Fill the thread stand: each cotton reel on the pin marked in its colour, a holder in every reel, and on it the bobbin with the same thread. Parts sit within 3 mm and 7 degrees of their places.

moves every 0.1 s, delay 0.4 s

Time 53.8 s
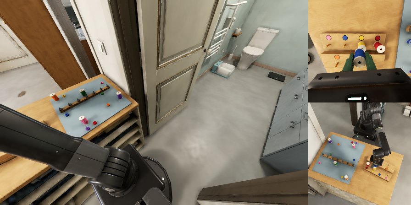C548 R311612310501600500574499567029e395527281 E455548

R497518497
R501514499
R502509500
hold
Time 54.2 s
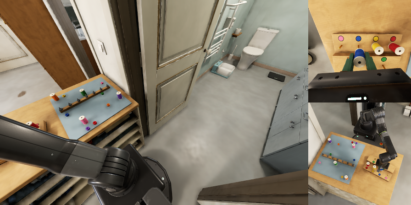C548 R303620304501600500574500567029e388533279 E455548

hold
R501499500
hold
hold
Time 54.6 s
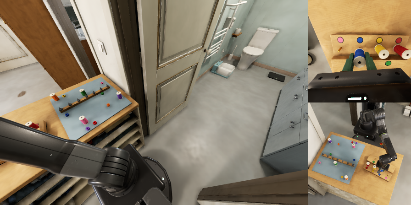C548 R303623303500600500574500567029e387534279 E455548

hold
R502498500
hold
R502499501
hold
R502499500
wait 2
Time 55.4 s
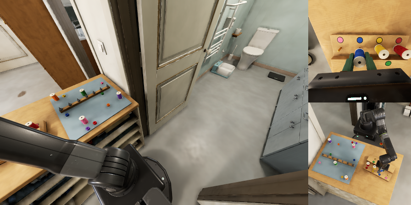C548 R303623303500600500574500567029e387534279 E455548

R501500500
hold
R501501501
hold
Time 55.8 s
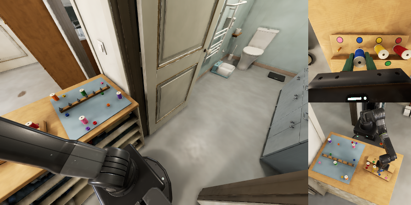C548 R303623303500600500574500567029e387534279 E455548

R501501500
R501501499
R501503499
R501504500
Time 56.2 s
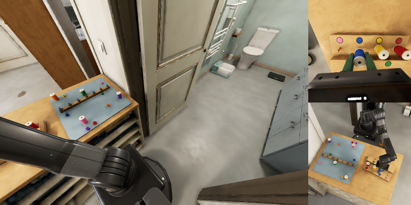C548 R303624304500600500574500567029e387534279 E455548

R501506500
R501506500
R502507500
R502508500
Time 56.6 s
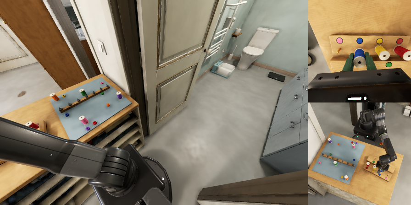C548 R303625304500600500574500567029e386534279 E455548

R502508500
R501507500
R501506500
R501504500
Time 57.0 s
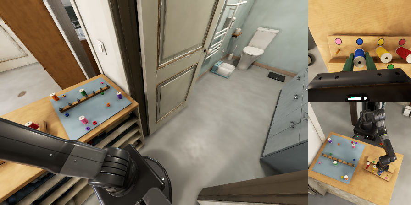C548 R303629304500600500574500567029e385535279 E455548

hold
hold
R501499500
hold
